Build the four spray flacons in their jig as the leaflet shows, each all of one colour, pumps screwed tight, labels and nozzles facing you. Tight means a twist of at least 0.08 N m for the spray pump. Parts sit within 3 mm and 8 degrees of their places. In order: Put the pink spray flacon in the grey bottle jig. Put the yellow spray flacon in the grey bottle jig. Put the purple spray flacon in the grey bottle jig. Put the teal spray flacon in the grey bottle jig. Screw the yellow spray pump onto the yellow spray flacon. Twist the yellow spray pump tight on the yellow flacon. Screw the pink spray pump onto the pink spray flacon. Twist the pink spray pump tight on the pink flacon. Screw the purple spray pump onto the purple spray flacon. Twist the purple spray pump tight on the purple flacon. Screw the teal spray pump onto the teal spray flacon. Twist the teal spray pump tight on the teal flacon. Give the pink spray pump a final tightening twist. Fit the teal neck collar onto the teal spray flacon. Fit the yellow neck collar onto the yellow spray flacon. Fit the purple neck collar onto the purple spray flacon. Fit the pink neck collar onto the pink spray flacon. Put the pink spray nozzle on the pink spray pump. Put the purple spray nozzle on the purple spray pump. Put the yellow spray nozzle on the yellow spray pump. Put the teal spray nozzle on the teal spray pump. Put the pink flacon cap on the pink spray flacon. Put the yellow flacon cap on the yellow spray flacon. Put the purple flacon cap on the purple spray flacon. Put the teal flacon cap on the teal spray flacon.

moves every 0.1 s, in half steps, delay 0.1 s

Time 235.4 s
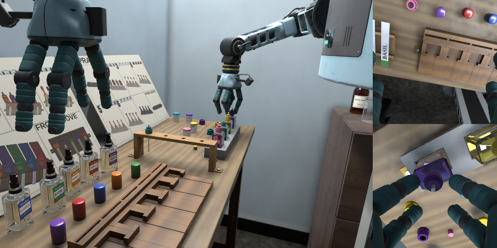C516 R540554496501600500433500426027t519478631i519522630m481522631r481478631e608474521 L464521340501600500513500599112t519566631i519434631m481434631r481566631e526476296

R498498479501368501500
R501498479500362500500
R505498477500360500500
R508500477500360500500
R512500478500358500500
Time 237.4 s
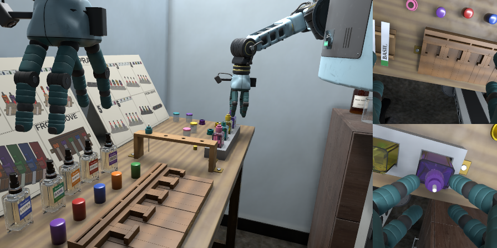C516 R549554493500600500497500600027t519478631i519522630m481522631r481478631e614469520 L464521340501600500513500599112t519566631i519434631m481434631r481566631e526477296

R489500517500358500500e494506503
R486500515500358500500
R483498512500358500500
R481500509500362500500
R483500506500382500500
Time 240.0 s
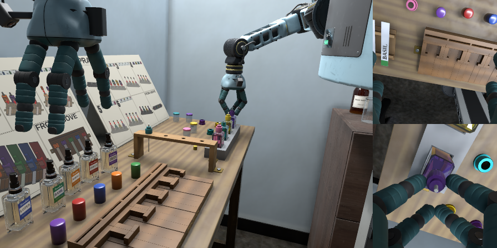C516 R544554498501600500401501490017t519485631i519518631m481507632r481493632e611470520 L464521340501600500513500599112t519566631i519434631m481434631r481566631e526476296

Rt500514494i500479491m500481489r500519489
Rr500518490
R501498499501502501500
R504498498501516501500
R507500498500534500500
R510500498500558500500
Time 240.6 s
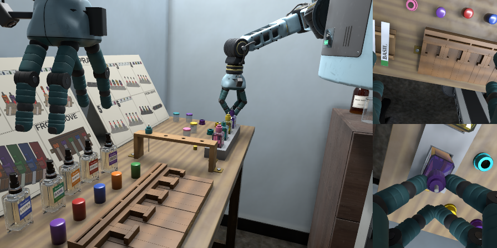C516 R544554498501600500400501494013t519487630i519516631m481505630r481494631e611470520 L464521340501600500513500599112t519566631i519434631m481434631r481566631e526476296

R514500497500578500500
R515500495500592500500e510500498
R515500495500596500500
R515498492500598500500
R514498488500598500500
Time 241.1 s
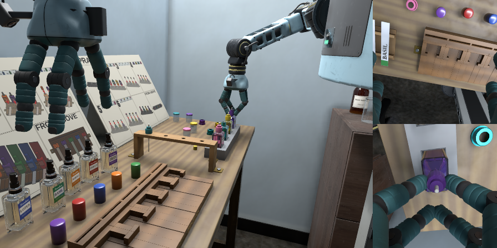C516 R546554497501600500413501549013t519487630i519516631m481505630r481494631e613469520 L464521340501600500513500599112t519566631i519434631m481434631r481566631e526476296

R514500485500600500500
R511500485500600500500
R509500484500600500500
R508500486500598500500
R505500486500598500500
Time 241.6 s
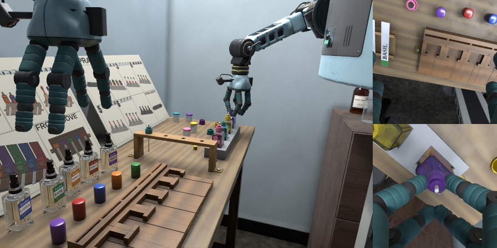C516 R548555494500600499466501594013t519487630i519516631m481505630r481494631e614469520 L464521340501600500513500599112t519566631i519434631m481434631r481566631e526476296

R504500484500598500500e499510501
R501500484500600500500
R499500483500600500500
R497500486500600500500
R494500486500598500500
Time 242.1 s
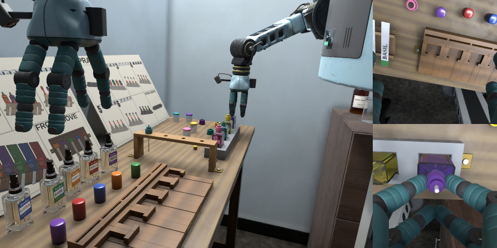C516 R548555491500600499535501594012t519487630i519516631m481505630r481494631e613470520 L464521340501600500513500599112t519566631i519434631m481434631r481566631e526477296

R492500488500598500500
R491500489500600500500
R490500490500600500500
R488500492500600500500
R488500495500598500500
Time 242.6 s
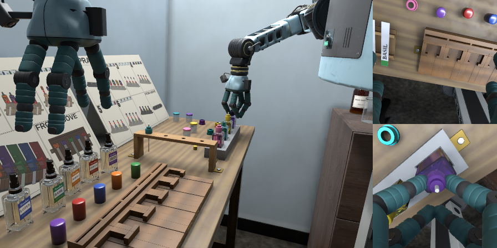C516 R546555489499600499587501549012t519487630i519516631m481505630r481494631e611472521 L464521340501600500513500599112t519566631i519434631m481434631r481566631e526477296

R487500496500598500500
R486500498500598500500
R484498499500600500500
R486500501500600500500
R489500503500598500500
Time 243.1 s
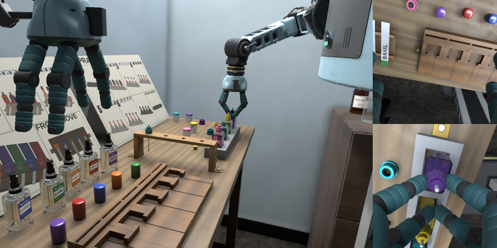C516 R543555489499600500598501481012t519487630i519516631m481505630r481494631e608474521 L464521340501600500513500599112t519566631i519434631m481434631r481566631e526477296

R490500505500584500500
R493500505500566500500
R497500503500540500500
hold
hold
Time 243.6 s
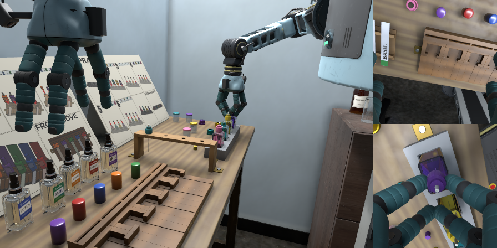C516 R541555489500600500577500436012t519487630i519516631m481505630r481494631e606475522 L464521340501600500513500599112t519566631i519434631m481434631r481566631e526477296

hold
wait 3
R499500501500516500500
R497500503500530500500
R499500501500528500500
hold
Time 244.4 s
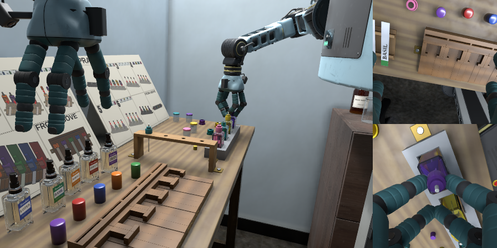C516 R541555490500600500572500430012t519487630i519516631m481505630r481494631e606475522 L464521340501600500513500599112t519566631i519434631m481434631r481566631e526477296

hold
hold
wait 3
R503500500t500511496i500479491
hold
hold
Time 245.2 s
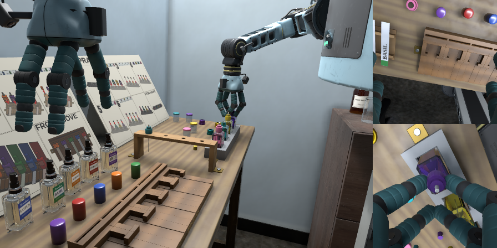C516 R541555490500600500567500425012t519487630i519516631m481505630r481494631e606475522 L464521340501600500513500599112t519566631i519434631m481434631r481566631e526477296

R500500503500516500500
R499502504500530500500
R499502504500530500500
hold
hold
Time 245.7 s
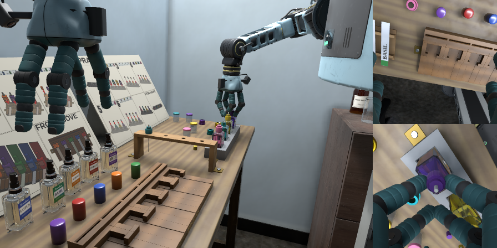C516 R540555490500600500556500417012t518487631i519516631m481505630r481494631e606475522 L464522340501600500513500599112t519566631i519434631m481434631r481566631e526477296

hold
hold
Rt500515494i500476488m500478487r500521487
Rt500523488i500464477m500467476r500532476
Rt500527484i500459471m500463469r500537469
hold
